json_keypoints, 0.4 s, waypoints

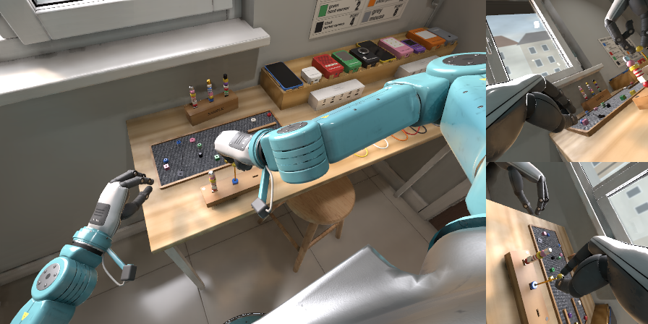R 442 -171 112, 27 -16 -95, 88 43 18, 2, tips 15 34 124, 16 58 126, 6 44 68. L 519 21 55, 50 -64 -59, -54 30 -79, 2, tips 15 -38 124, 21 -55 125, 4 -56 125. Base. Camera 166 -36 522, 52 -29 -80, -49 -87 0
{"right": {"points": [409.1, -151.0, 226.1, 432.3, -175.3, 110.4, 451.7, -165.8, 114.4], "thumb": [15.2, 34.3, 123.9], "index": [15.6, 58.4, 126.1], "middle": [6.4, 44.0, 67.9]}, "left": {"points": [459.8, 98.3, 125.5, 513.2, 24.9, 46.2, 525.3, 18.1, 63.8], "thumb": [14.8, -38.1, 124.2], "index": [21.0, -55.3, 125.3], "middle": [4.2, -55.6, 125.4]}, "base": [0.0, 0.0, 0.000]}

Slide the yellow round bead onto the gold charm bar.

{"right": {"points": [411.7, -151.4, 224.2, 434.6, -174.4, 108.3, 452.3, -165.8, 111.8], "thumb": [16.0, 38.7, 122.8], "index": [15.9, 54.0, 124.8], "middle": [6.4, 44.0, 68.1]}, "left": {"points": [459.8, 98.3, 125.5, 513.2, 24.8, 46.2, 525.3, 18.1, 63.8], "thumb": [14.6, -38.5, 124.3], "index": [21.0, -56.1, 124.8], "middle": [4.3, -55.0, 124.9]}, "base": [0.0, 0.6, 0.000]}
